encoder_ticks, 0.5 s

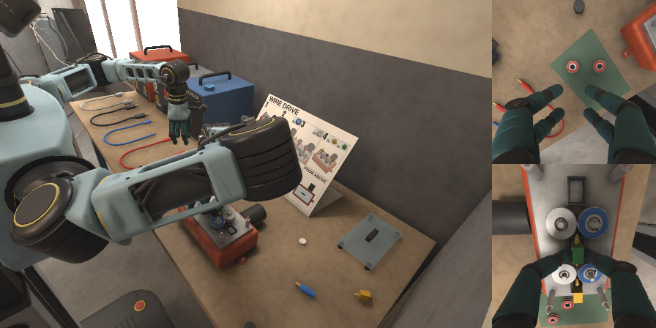R joints -64 146 56 117 -74 65 72, 389 -113 922, -6 1 -100, -100 1 6, 9, tips 19 -8 131, 19 17 132, -19 66 131, -19 -66 131. L joints 91 45 -83 110 -87 97 -65, 439 150 1001, 0 0 -100, -64 -77 0, 28, tips 19 22 131, 19 -22 131, -19 -21 131, -19 22 131. Torso joints 688. Base. Camera 92 -562 1456, 55 60 -58, 76 -65 6
1324,3704,2682,3376,1206,2787,2864,9,19,-8,131,19,17,132,-19,66,131,-19,-66,131,3083,2564,1105,3303,1058,3153,1312,28,19,22,131,19,-22,131,-19,-21,131,-19,22,131,688,0,0,2048

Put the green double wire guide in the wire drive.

1319,3706,2678,3375,1201,2782,2866,0,19,-1,128,19,5,128,-19,66,131,-19,-66,131,3083,2564,1105,3303,1058,3153,1312,28,19,22,131,19,-23,131,-19,-21,130,-19,21,131,688,0,0,2048
